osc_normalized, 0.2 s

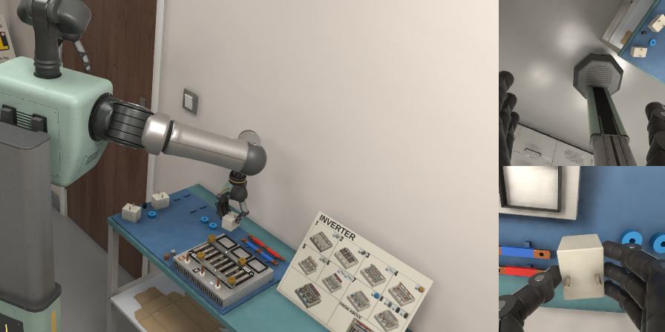R 501 -424 100, -1 0 -100, 28 96 -1, 36, tips 0 -27 144, 23 27 146, 0 27 146, -23 27 146. L 438 209 547, 0 0 -100, 0 -100 0, 126, tips 0 76 145, 23 -74 147, 0 -74 147, -23 -74 147. Base. Camera -1084 -878 1239, 84 22 -49, 33 -93 14

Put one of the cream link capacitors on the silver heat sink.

[-0.078, -0.078, 0.082, 0.000, -0.001, -0.225, 0.66, 0.000, 0.000, 0.000, 0.000, 0.000, 0.000, 0.000, 0.000, 0.000, 0.000, 0.000, 0.000, 0.000, 0.000, 0.000, 0.000, 0.000, 0.000, -1.00, 0.000, 0.000, 0.000, 0.000, 0.000, 0.000, 0.000, 0.000, 0.000, 0.000, 0.000, 0.000, 0.000, 0.000, 0.000]
